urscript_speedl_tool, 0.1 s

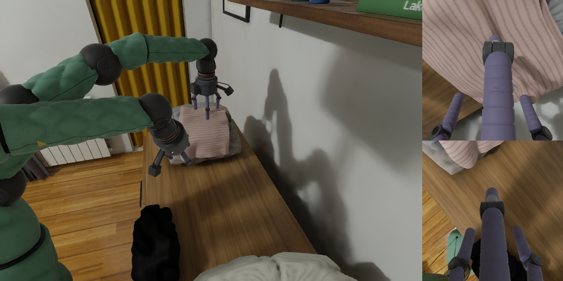R -103 432 519, 10 88 47, 99 -14 6, 64. L -32 438 799, -4 100 5, -6 -6 100, 91. Camera 645, -2 59 81, 100 3 0

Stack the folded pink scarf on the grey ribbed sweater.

speedl(in_tool([0.001, 0.000, 0.000, 0.00, 0.00, 0.00]), a=5) # right
rq_move(96) # right
speedl(in_tool([0.015, 0.093, -0.004, -0.34, 0.20, 0.88]), a=5) # left
rq_move(26) # left
